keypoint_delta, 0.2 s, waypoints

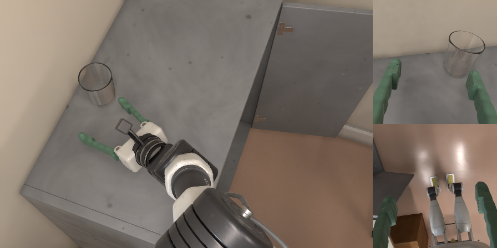R 672 692 115, 0 100 0, 94 0 -35, 124. L -199 910 459, -67 40 62, 68 0 73, 105. Camera 1413, -2 90 44, 100 2 0

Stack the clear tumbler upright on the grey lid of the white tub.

R500500500 L513497523515501514488500489
